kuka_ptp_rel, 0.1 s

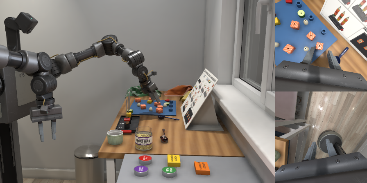R joints 125 41 -115 134 -72 18 45, 400 -268 102, 0 0 -100, -71 -71 0, 32. L joints 119 38 -132 88 -70 -8 4, 640 466 97, 35 39 -85, 74 -67 0, 44. Torso joints 656. Base. Camera 1057 -1172 511, -30 93 -21, 95 31 0

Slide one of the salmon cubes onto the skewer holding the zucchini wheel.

R: PTP_REL {A1 0.02, A2 -0.12, A3 0.05, A4 0.02, A5 0.01, A6 0.03, A7 0.14}
L: PTP_REL {A1 -1.81, A2 1.06, A3 2.21, A4 -0.83, A5 -0.60, A6 -1.55, A7 -1.09}
